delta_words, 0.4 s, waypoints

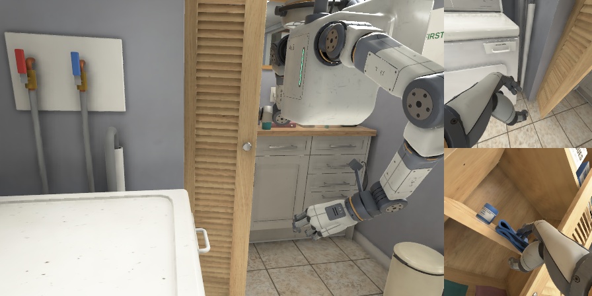R -219 166 1189, -83 55 7, -55 -83 4, 48, tips 15 18 124, 24 81 125, 6 81 126, -10 40 66, -21 39 59. L 254 394 666, -11 79 60, 98 -1 19, 45, tips 15 -17 124, 24 -77 125, 6 -77 125, -10 -40 66, -21 -39 60. Camera 1256, 1 26 96, 100 -4 0

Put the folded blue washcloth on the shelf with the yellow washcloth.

R left 5 up 1 near 1 cw 3 tipleft 2 close 9t500505500i499495500m500494499r500500500l500500500 L right 0 close 1t500501500i500500500m500499500r500500500l499500500
